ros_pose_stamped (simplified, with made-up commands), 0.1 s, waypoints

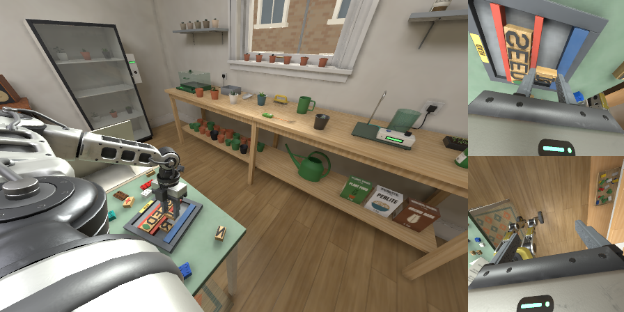R 312 -345 1241, 0 0 -100, 0 -100 0, 110. L 218 445 883, -26 -8 -96, 29 -96 0, 41. Base. Head 40 36. Camera 107 56 1374, 62 52 -59, 64 -77 0
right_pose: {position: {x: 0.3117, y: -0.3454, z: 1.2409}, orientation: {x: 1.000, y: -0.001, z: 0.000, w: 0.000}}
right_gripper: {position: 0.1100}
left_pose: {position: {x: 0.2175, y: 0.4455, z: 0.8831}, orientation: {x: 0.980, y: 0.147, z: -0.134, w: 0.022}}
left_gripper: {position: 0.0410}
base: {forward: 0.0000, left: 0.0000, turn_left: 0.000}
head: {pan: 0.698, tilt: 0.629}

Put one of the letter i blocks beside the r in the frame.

right_pose: {position: {x: 0.3113, y: -0.3463, z: 1.2411}, orientation: {x: 1.000, y: -0.001, z: 0.000, w: 0.000}}
left_pose: {position: {x: 0.2142, y: 0.4443, z: 0.8656}, orientation: {x: 0.981, y: 0.144, z: -0.130, w: 0.019}}
left_gripper: {position: 0.0308}
base: {forward: 0.0001, left: 0.0000, turn_left: 0.000}
head: {pan: 0.693, tilt: 0.629}
